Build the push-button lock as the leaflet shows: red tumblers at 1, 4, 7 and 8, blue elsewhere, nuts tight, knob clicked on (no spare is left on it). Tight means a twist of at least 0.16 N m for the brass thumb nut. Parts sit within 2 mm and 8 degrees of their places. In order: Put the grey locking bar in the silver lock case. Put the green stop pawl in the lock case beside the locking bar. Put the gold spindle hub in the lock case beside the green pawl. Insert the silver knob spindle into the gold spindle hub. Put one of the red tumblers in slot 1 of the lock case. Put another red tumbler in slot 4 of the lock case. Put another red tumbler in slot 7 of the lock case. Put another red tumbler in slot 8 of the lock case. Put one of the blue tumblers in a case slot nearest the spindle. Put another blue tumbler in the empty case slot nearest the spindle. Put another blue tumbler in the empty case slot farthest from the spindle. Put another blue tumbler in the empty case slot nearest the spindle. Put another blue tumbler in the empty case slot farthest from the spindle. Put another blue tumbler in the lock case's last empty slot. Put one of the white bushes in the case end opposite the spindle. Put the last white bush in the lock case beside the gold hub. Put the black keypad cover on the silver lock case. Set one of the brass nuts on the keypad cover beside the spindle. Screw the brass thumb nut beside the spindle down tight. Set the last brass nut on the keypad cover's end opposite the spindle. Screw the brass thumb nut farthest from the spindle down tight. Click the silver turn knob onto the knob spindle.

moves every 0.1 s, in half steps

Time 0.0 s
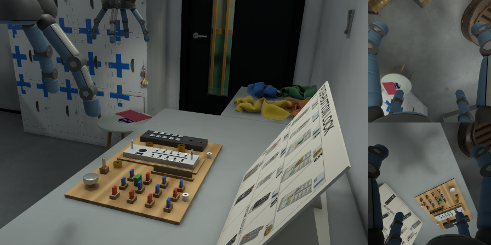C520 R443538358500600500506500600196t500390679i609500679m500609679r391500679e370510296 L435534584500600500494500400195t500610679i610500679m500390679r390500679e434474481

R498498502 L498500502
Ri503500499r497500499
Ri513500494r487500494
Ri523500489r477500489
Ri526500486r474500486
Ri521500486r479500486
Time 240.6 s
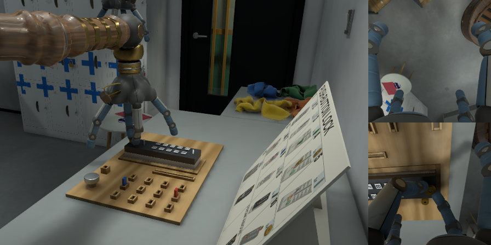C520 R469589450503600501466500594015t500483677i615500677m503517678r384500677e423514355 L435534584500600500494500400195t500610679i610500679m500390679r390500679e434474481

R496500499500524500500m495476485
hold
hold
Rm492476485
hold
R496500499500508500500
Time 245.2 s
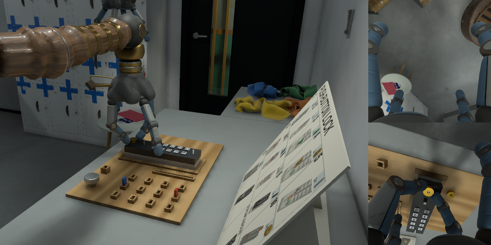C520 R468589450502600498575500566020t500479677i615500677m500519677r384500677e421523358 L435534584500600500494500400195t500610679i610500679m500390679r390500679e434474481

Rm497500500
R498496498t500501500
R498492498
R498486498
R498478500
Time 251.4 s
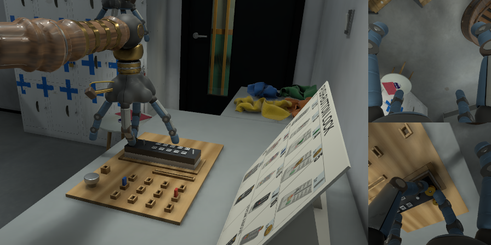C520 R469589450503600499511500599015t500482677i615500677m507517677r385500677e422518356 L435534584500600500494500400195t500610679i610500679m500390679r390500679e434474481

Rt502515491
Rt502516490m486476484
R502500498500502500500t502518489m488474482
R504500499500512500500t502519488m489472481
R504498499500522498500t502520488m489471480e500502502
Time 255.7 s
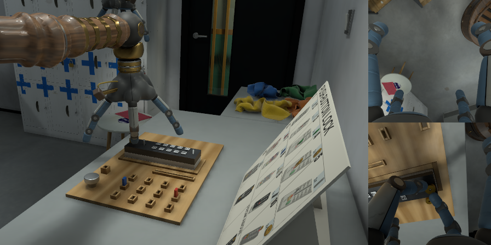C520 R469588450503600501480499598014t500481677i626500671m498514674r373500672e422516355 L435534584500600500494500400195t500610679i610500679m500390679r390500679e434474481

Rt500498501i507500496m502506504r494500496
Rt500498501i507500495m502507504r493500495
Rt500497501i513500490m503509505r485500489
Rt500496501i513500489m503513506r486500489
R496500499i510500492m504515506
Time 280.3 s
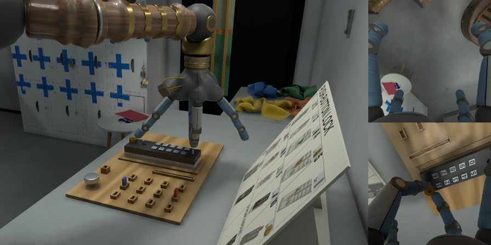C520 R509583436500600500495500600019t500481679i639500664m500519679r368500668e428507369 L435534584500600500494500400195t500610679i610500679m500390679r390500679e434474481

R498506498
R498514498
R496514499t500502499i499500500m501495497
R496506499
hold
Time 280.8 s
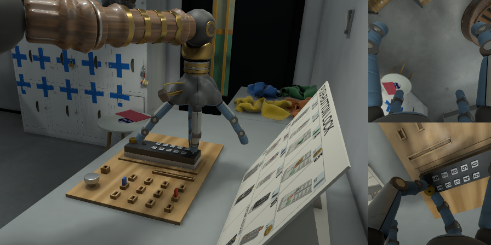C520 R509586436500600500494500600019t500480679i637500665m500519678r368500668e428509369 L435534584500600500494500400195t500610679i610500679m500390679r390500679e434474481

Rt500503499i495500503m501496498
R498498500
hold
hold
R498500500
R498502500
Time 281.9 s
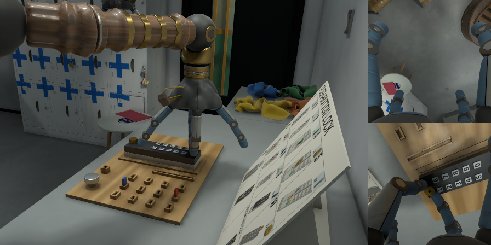C520 R509589436500600500496500600019t500481679i632500668m500519678r368500668e428511370 L435534584500600500494500400195t500610679i610500679m500390679r390500679e434474481

R498502498500548500500e502504511
R496500499500568500500
R496500499500580500500
R498500498500574500500t500503498i499500501m498496498e500508510
R498500500500558500500
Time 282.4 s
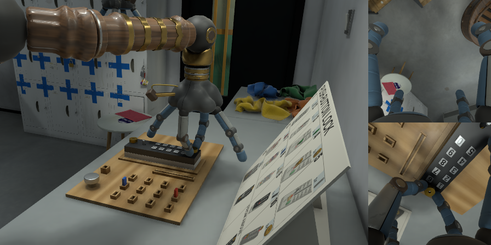C520 R510589436500600500554500584019t500481679i632500668m502519678r368500668e428512370 L435534584500600500494500400195t500610679i610500679m500390679r390500679e434474481

R498498500500534500500
hold
hold
R496492499
R496486499t500503499i501500499m498497499
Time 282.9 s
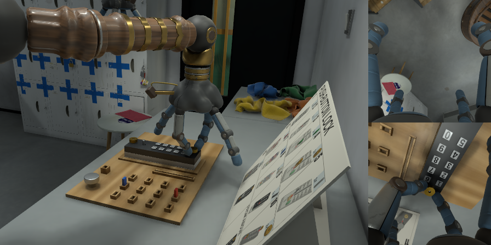C520 R510588436500600500566501575019t500481679i631500669m501519678r368500668e428512370 L435534584500600500494500400195t500610679i610500679m500390679r390500679e434474481

R496480499r499500499
R498478500500496498500i502500499r498500499
R498486498500472500500i503500499m500498499r497500499
R496494497500446500500i502500499r498500499e503492507
R496498499500424500500t500500501i512500490m501501501r488500491
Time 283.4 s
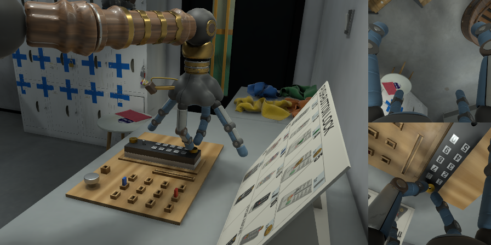C520 R509585436500600500548500588014t500483678i636500666m499517677r365500667e428510369 L435534584500600500494500400195t500610679i610500679m500390679r390500679e434474481

R498500500500412500500t500503501i510500491m501498501
R498500500500406500500e502494509
R498498500500404500500t500503500m500496500
R498496500500406500500t500502499i505500495m500498499r498500498e502490509
R496498499500406500500t500501500i505500495m500500501
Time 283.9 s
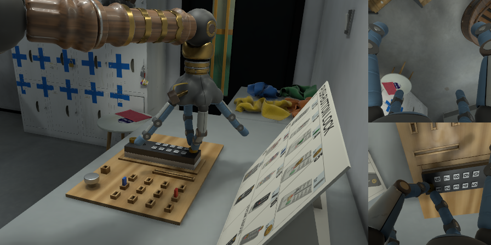C520 R509585436500600500463500593008t500487678i641500662m500514678r356500660e429508370 L435534584500600500494500400195t500610679i610500679m500390679r390500679e434474481

R498496498500406500500m500499500
R498498498500406500500t500501499i503500497m500498499r499500499e502496509
R498498500500404500500t500500501i506500495m500498500r497500497
R496498499500404500500t500501499i505500496m500498499r498500498e501496506
R496498499502406500500i503500497r499500499
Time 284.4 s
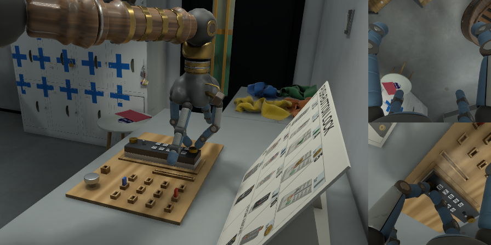C520 R509585436500600500404500527006t500487679i643500660m500513678r358500661e429506370 L435534584500600500494500400195t500610679i610500679m500390679r390500679e434474481

R498498500502406498500t500499500i503500497m500500501r495500496e505492507
R498498500500412498500t500499501m500501501
R498496498500424500500r496500496
R496498497500444500500
R496500499500474500500
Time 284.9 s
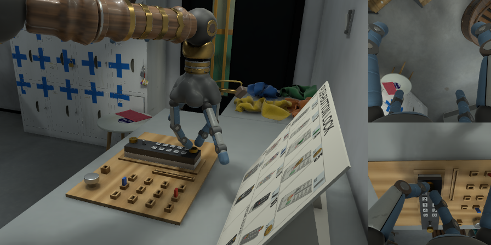C520 R509585436500600500411500454006t500487679i646500658m500513679r355500658e429505369 L435534584500600500494500400195t500610679i610500679m500390679r390500679e434474481

hold
R498498500
hold
R498500500
R498508498
R498512498500512500500
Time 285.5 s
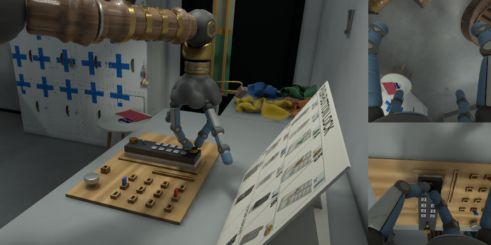C520 R510586436500600500412500452006t500487679i646500658m500513679r354500657e429506370 L435534584500600500494500400195t500610679i610500679m500390679r390500679e434474481

R498508500500538498500
R498506500500562498500e501504506
R498506498500580500500m499500501
R498506498500592500500
R498506500500594500500m498500501e500512510
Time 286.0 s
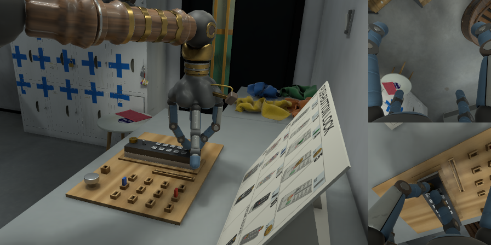C520 R509586436500600500401500510005t500487679i646500658m501512679r354500657e429507369 L435534584500600500494500400195t500610679i610500679m500390679r390500679e434474481

R498508500500594500500
R498508498500594500500m497501501e499512508
R498508498500594500500t500500501e501508508
R498508498500594500500
R498508498500594500500
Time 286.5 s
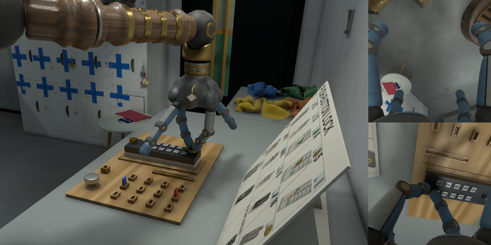C520 R509586436500600500445500584005t500488679i646500658m501512679r354500657e429508370 L435534584500600500494500400195t500610679i610500679m500390679r390500679e434475481

R498508500500594500500t500499500m497501501e500514510
R498508500498594500500e498510510
R498508498498594500500m496501501e500514512
R498508498500594500500m496502501e500514510
R498508498500594500500e499512508
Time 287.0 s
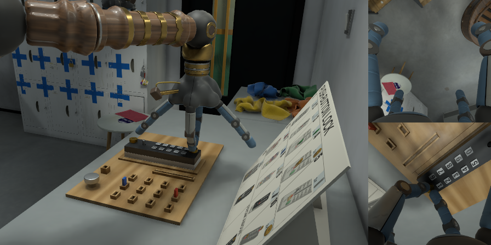C520 R510586436500600500530500595005t500487679i646500658m501512679r354500657e428510370 L435534584500600500494500400195t500610679i610500679m500390679r390500679e434474481

R498508498500594500500e500512510
R498508498500594500500m496503501e498516510
R496508497500594500500e500516510
R496508497500594500500t500499501m495503502e500516510
R498508498500596500500e500514510
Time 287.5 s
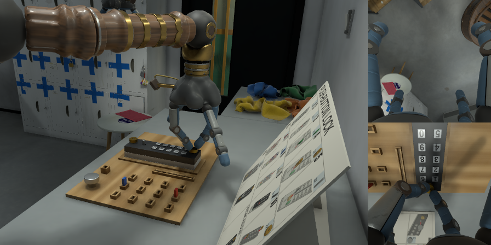C520 R510586436500600500593500536005t500488679i646500658m500512678r354500657e428513370 L435534584500600500494500400195t500610679i610500679m500390679r390500679e434474481

R496508497500596500500e500514510
R496508497500594500500e498518510
R496508497500594500500e500518512
R496508497500594502500e499516514
R496508497500594502500e498514512
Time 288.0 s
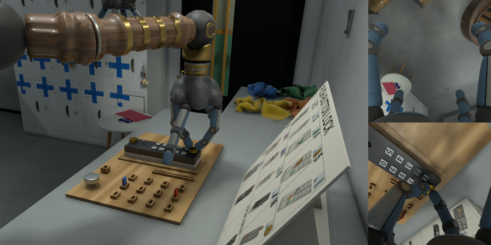C520 R510586436500600500587500450005t500488679i646500658m499512679r354500657e427516371 L435534584500600500494500400195t500610679i610500679m500390679r390500679e434474481

R494508497500594500500t500498500m497504501e499514508
R494508497500594500500
R494508497500594500500
R496506499500594502500t500498501m497504502e499516516
R496506499500594502500m498503502
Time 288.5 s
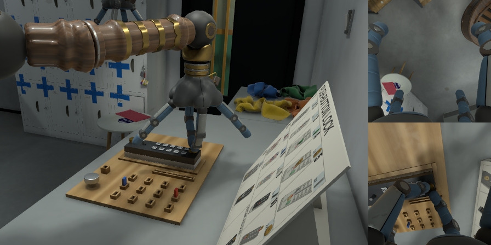C520 R510586436500600500515500401007t500487678i646500658m499513678r354500657e427519372 L435534584500600500494500400195t500610679i610500679m500390679r390500679e434474481

R496506499500592500500
R496506499500580500500e498512510
R496506499500566500500m499503502
R496498499500538500500t500499502
R496492499500508500500m500503503
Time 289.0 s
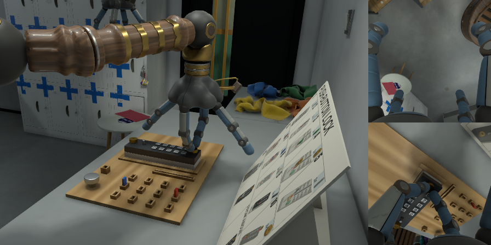C520 R510586436500600500452500412008t500486679i646500658m498514679r354500657e426522372 L435534584500600500494500400195t500610679i610500679m500390679r390500679e434474481

R498492500500476500500m500501501
R498494500500448500500m502498499
R496496499500424500500t500501499m502497498e506482503
R496498499500412500500
R498496498500408498500t500501499
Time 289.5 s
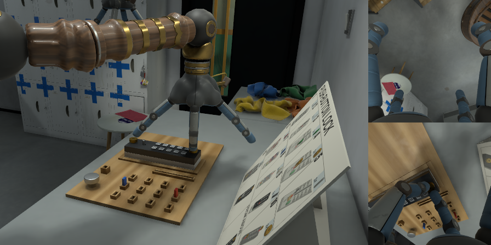C520 R510585436500600500503500400007t500487680i646500658m500514679r354500657e427519372 L435534584500600500494500400195t500610679i610500679m500390679r390500679e434474481

R498498500500408500500e503486505
R498498498500408500500
R498498500500408500500
R498498500500408500500e503486505
R498498500500406500500
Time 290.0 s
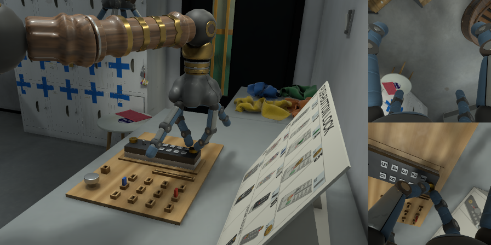C520 R510585436500600500580500439007t500487679i646500658m500513679r354500657e427516371 L435534584500600500494500400195t500610679i610500679m500390679r390500679e434474481

R496498499500406500500
R496498499500408500500e505488507
R498498500500408500500
R498498498500408500500
R498498500500408500500e503492507
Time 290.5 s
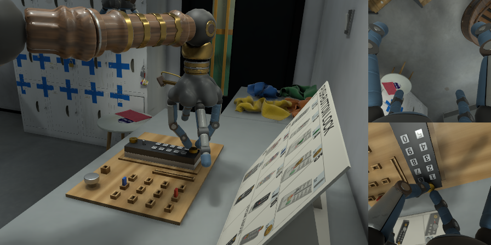C520 R510585436500600500597500524007t500487679i646500658m500513679r354500657e428513370 L435534584500600500494500400195t500610679i610500679m500390679r390500679e434474481

R498498500500408500500
R496498499500408500500e505488507
R496498499500408500500
R498496498500408500500
R498498500500408502500e504490513
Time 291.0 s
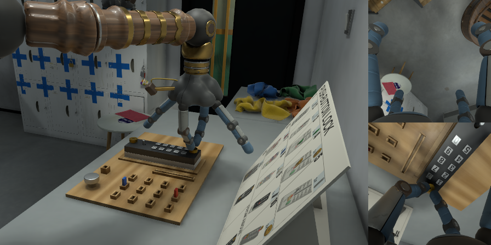C520 R510585436500600500542500591007t500487679i646500658m500513679r354500657e428510369 L435534584500600500494500400195t500610679i610500679m500390679r390500679e434474481

R498498500500408500500
R498498500500408500500
R496498497500408500500e502498509
R498498500500408500500
R498498500500408498500e503494507
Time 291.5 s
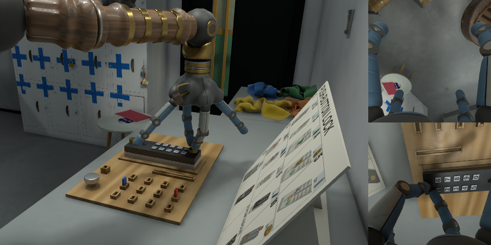C520 R510585436499600500456500590007t500487679i646500658m500513679r354500657e428508370 L435534584500600500494500400195t500610679i610500679m500390679r390500679e434474481

R496498499500408498500
R496496497500408500500e503492507
R498498498500406500500
R498498500500406500500
R498498500500408500500e501496508
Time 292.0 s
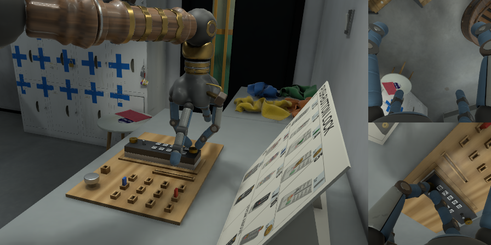C520 R510585436500600500402500522007t500487679i646500658m500513679r354500657e429507369 L435534584500600500494500400195t500610679i610500679m500390679r390500679e434474481

R498498500500408500500
R498498498500416500500
R496500499500428500500e502496509
R498498500502452498500
hold
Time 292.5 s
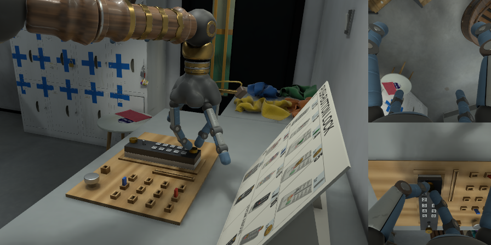C520 R510585436500600500412500453007t500487679i646500658m500513679r354500657e429505369 L435534584500600500494500400195t500610679i610500679m500390679r390500679e434474481

R496498497500498500500
hold
R498498500500500500500
R498504500
R498512500
R498512500500518500500
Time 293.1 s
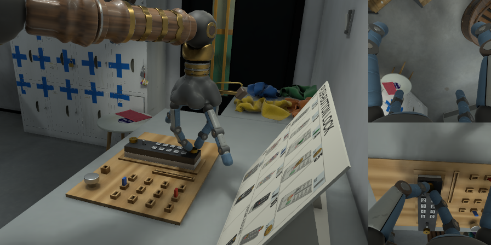C520 R510586436500600500413500452007t500487679i646500658m500513679r354500657e429505369 L435534584500600500494500400195t500610679i610500679m500390679r390500679e434474481

R498508500500544500500
R498508498500566500500
R498508498500584500500e501508508
R498508498500592500500m499499500e501506508
R498508500500594500500m498499500e499512508
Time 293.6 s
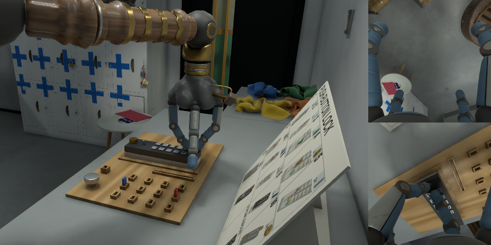C520 R510586436500600500401500513006t500487679i646500658m501513679r354500657e429507370 L435534584500600500494500400195t500610679i610500679m500390679r390500679e434474481

R498508500500594500500e499514508
R498508498498594500500e500510510
R498508498498594500500m497499500e500510510
R498508498500594500500e499516508
R498508498500594500500e499514508
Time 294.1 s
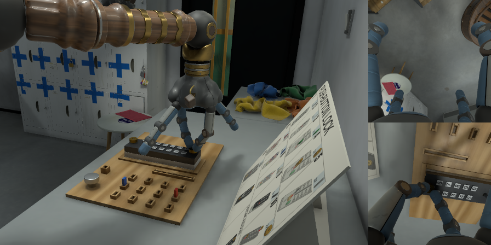C520 R509586436500600500448500585006t500487679i646500658m501513679r354500657e428509370 L435534584500600500494500400195t500610679i610500679m500390679r390500679e434474481

R498508498500594500500e499514508
R498508498498594500500m496499500e498514510
R498508498498594500500e498514510
R498508498500596500500e500514510
R498508498500596500500e499512508
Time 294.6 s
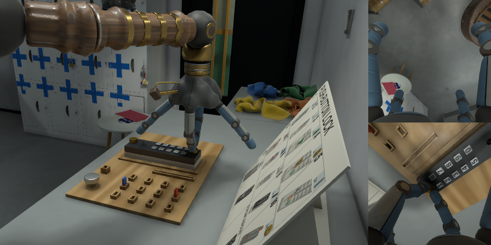C520 R510586436500600500534500594006t500487679i646500658m501513679r354500657e428511370 L435534584500600500494500400195t500610679i610500679m500390679r390500679e434474481

R498508498500594500500m495499500e500512510
R496508497500594500500e502512511
R496508497500594500500t500500499
R497508495500594500500m496500500
R497508495500594502500
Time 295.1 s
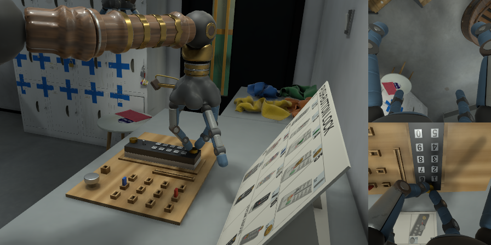C520 R510586436500600501595499532006t500487678i646500658m500512679r354500657e428513370 L435534584500600500494500400195t500610679i610500679m500390679r390500679e434474481

R497508495500594502500e500512512
R496508497498594500500t500501500e500508510
R494508497498594500500e500512510
R494508497500594502500m497501501e499516514
R496508497500594502500e496514511
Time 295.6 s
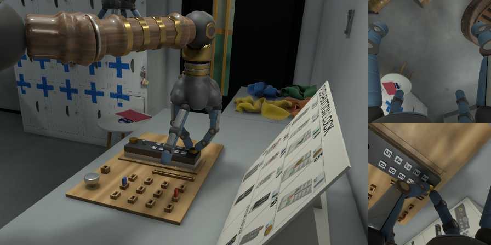C520 R510586436500600500585500447006t500487678i646500658m500512678r354500657e427516371 L435534584500600500494500400195t500610679i610500679m500390679r390500679e434474481

R494508497500594500500e500518512
R494508499500594500500t500501500m497501501e498520512
R494508499500594500500t500501501e498518512
R494508499500594502500e497516514
R496508499500594502500m497501501e497514514
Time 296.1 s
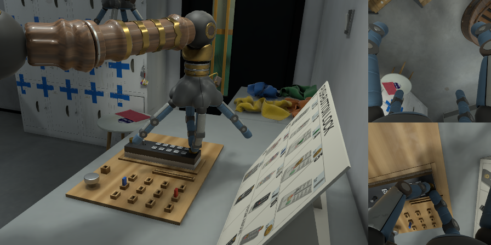C520 R510586436500600500512500401005t500488679i646500658m500513679r354500657e426519372 L435534584500600500494500400195t500610679i610500679m500390679r390500679e434474481

R496508499500590500500
R496508499500578500500t500499500
R496506499500560500500m498501501
R496500499500532500500
R496494499500502500500
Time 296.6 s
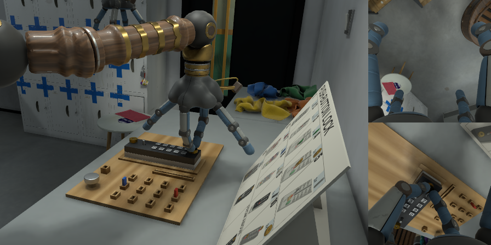C520 R510586435500600500452500412006t500488679i646500658m499513679r354500657e426523373 L435534584500600500494500400195t500610679i610500679m500390679r390500679e434474481

R496492499500470500500m499501500e506486503
R496494499500442500500m501500500e506482503
R496496499500422500500m502500499
R498498500500412500500
R498498498500408500500e506484503
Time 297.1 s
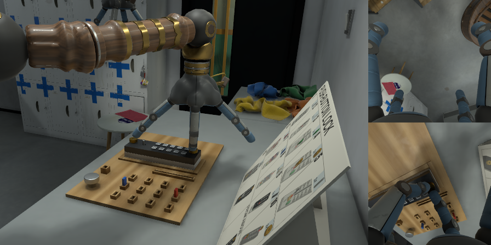C520 R510586436500600500507500400006t500487679i646500658m499513679r354500657e426520372 L435534584500600500494500400195t500610679i610500679m500390679r390500679e434474481

R498498498500406500500m501500500
R498498498500408500500
R498498500502408500500e505486505
R496498499502408500500
R496496499500408500500
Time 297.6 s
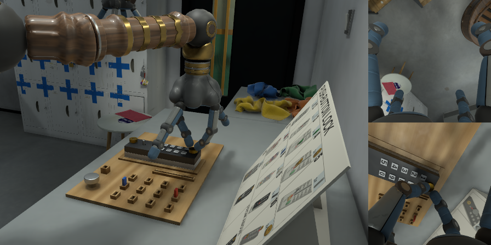C520 R510585435500600500582500442006t500487679i646500658m500513679r354500657e427516370 L435534584500600500494500400195t500610679i610500679m500390679r390500679e434474481

R496500499500408500500e506488509
R498498500500408500500
R498496500500408500500
R498498500500406500500e504490509
R498498500500406500500
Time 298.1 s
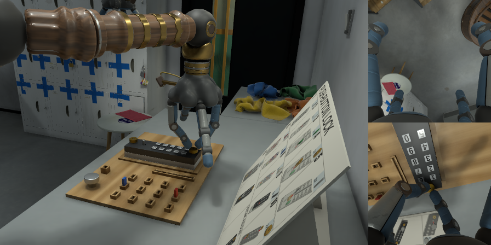C520 R510586436500600500596500528006t500487679i646500658m500513679r354500657e428513370 L435534584500600500494500400195t500610679i610500679m500390679r390500679e434474481

R498498498500408500500
R496500499500408500500e504490509
R498498500500408500500
R498496500500408500500
R496498499500408500500e503492507
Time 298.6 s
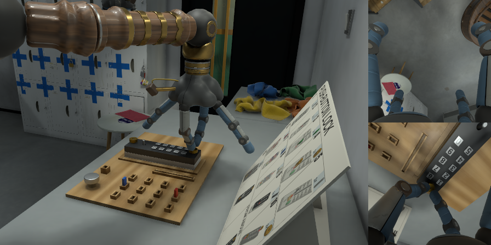C520 R510585436500600500539500592006t500487679i646500658m500513679r354500657e428511370 L435534584500600500494500400195t500610679i610500679m500390679r390500679e434474481

R498498498500408500500
R498498498500408500500
R496498499500408500500e502496509
R496498499500408500500
R498498500500408500500e501490506
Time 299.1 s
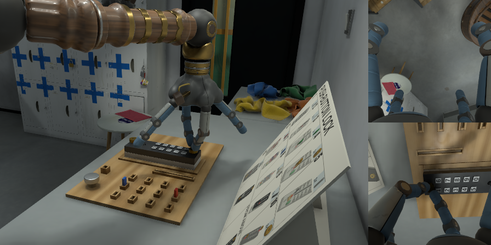C520 R509585435500600500453500588006t500487679i646500658m500513679r354500657e428508370 L435534584500600500494500400195t500610679i610500679m500390679r390500679e434474481

R498498500500408498500
R498496500500408498500
R496498499500408500500e502496509
R498500498500408500500
R498498498500408500500
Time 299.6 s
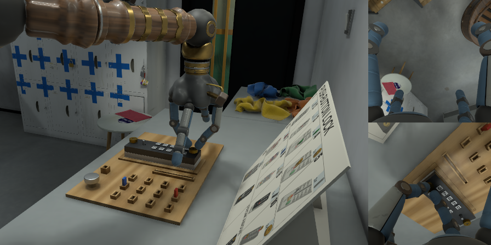C520 R510585436500600500402500519006t500487679i646500658m500513679r354500657e429506369 L435534584500600500494500400195t500610679i610500679m500390679r390500679e434474481

R498498500500408500500e502494509
R498498500500418500500
R498498500500432500500
R496498499502458500500
R496498499500484500500
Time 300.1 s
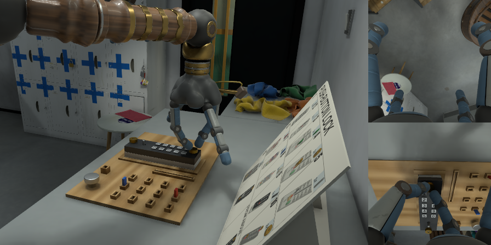C520 R510586436500600500412500453006t500487679i646500658m500513679r354500657e429506369 L435534584500600500494500400195t500610679i610500679m500390679r390500679e434474481

hold
hold
R498506498
R498512498500506500500
R498510500500528500500
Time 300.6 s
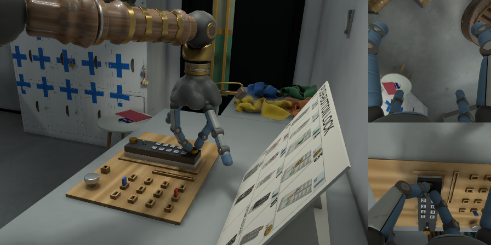C520 R510586436500600500412500453006t500488679i646500658m500513679r354500657e429506370 L435534584500600500494500400195t500610679i610500679m500390679r390500679e434474481

R496508499500552500500e499508508
R498508498500574500500e501504508
R498508498500588500500e501506508
R498508498500594500500m498499500
R498508500500594500500t500499500
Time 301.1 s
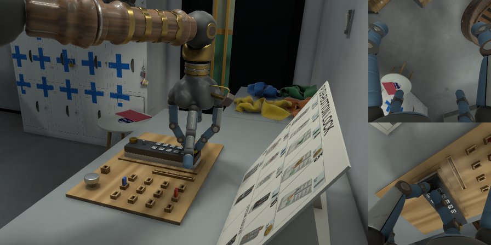C520 R510586436500600500402500520006t500488679i646500658m501513679r354500657e429507370 L435534584500600500494500400195t500610679i610500679m500390679r390500679e434474481

R498508500500594500500e499514508
R498508500500594498500e501510506
R498508498500594498500e501512506
R498508498500596500500m497500501e500512510
R498508498500596500500m496500501e500514510
